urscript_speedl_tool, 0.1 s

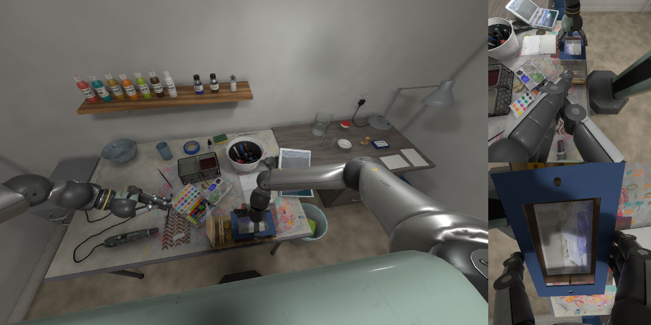R 44 813 286, -8 100 -1, -15 0 99, 126, tips 0 -79 143, 23 68 147, 0 67 146, -23 68 147. L -285 565 242, 72 68 12, 11 6 -99, 0, tips 0 -22 143, 23 -3 154, 0 -32 158, -23 -10 156. Base. Head -9 52. Camera 888, 0 78 62, 100 0 0

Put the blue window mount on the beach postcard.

speedl(in_tool([-0.010, 0.001, 0.031, -0.02, -0.18, 0.00]), a=5) # right
rq_move(23) # right
set_thumb([0.000, 0.000, 0.000]) # right
set_index([0.000, 0.000, 0.000]) # right
set_middle([0.000, 0.000, 0.000]) # right
set_ring([0.000, 0.000, 0.000]) # right
speedl(in_tool([0.000, 0.000, 0.000, 0.00, 0.00, 0.00]), a=5) # left
rq_move(255) # left
set_thumb([0.000, 0.000, 0.000]) # left
set_index([0.000, 0.000, 0.000]) # left
set_middle([0.000, 0.000, 0.000]) # left
set_ring([0.000, 0.000, 0.000]) # left
set_base([0.000, 0.000, 0.00])
set_head([0.00, 0.00])
